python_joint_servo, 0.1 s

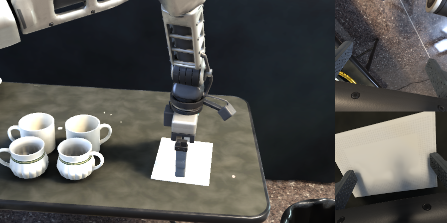R joints 45 110 -114 82 136 -28 -99, 65 -662 27, 4 -5 -100, -64 77 -6, 110. L joints 67 8 -88 114 69 -98 103, 277 -37 127, 0 0 -100, 0 100 0, 110. Torso joints 189. Camera -499 -69 616, 62 -59 -51, -67 -74 4
right.servo_j([0.779, 1.926, -1.992, 1.434, 2.368, -0.487, -1.721])
right.gripper.move(0.110)
left.servo_j([1.176, 0.146, -1.535, 1.981, 1.202, -1.702, 1.804])
left.gripper.move(0.110)
torso.move(0.189)

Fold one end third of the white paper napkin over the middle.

right.servo_j([0.784, 1.941, -2.027, 1.479, 2.367, -0.443, -1.725])
